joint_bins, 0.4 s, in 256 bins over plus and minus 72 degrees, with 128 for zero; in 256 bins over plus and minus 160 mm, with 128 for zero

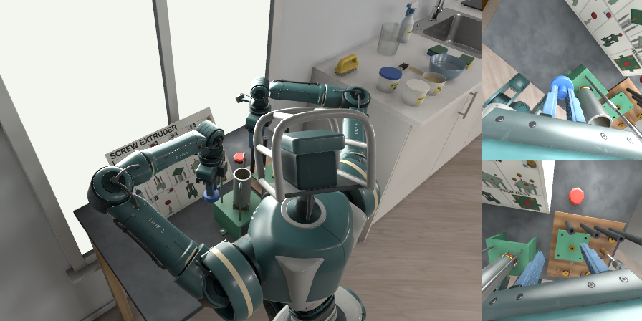R joints 114 52 -106 98 104 -91 21, 472 -271 204, 1 0 -100, 38 -93 0, 70. L joints 121 21 -99 110 -62 83 117, 348 25 239, 0 0 -100, 53 -85 0, 17. Torso joints 356. Base. Camera -301 483 1090, 55 -49 -68, -65 -76 2

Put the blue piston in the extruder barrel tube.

128 128 128 128 128 128 128 162 130 102 137 100 134 136 117 0 128 128 128 128
